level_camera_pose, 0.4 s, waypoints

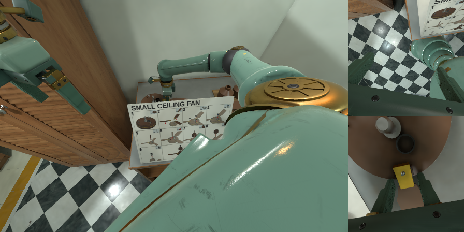R -39 519 491, 0 100 0, -8 0 100, 40. L -248 188 173, 0 100 0, 96 0 -29, 110. Base. Head -46 54. Camera 1396, 0 81 58, 100 0 0
R490630373500600500492500600040 L438547293500600500596500471110 B500500500 E500500

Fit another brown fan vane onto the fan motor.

R490627373500600500492500600040
